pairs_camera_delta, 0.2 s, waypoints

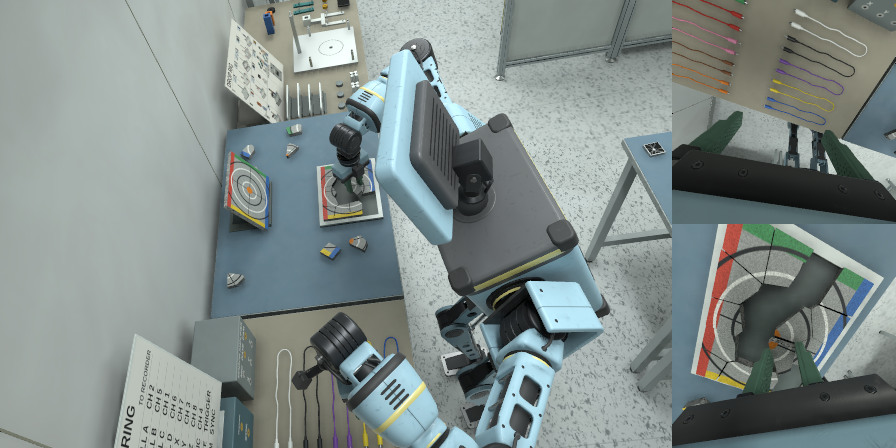R 58 -122 1630, 15 57 80, 74 -60 29, 31. L 37 308 998, 16 57 80, -19 -78 59, 110. Base. Camera 2158, -15 -57 -80

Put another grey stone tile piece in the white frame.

R: position x=+1 y=+2 z=+3 rotation rx=-0.1 ry=-0.5 rz=-0.6 grip=-31 | L: position x=-1 y=+1 z=+0 rotation rx=-0.1 ry=-0.3 rz=+0.2 | base forward=+0 left=+0 turn_left=+0.0
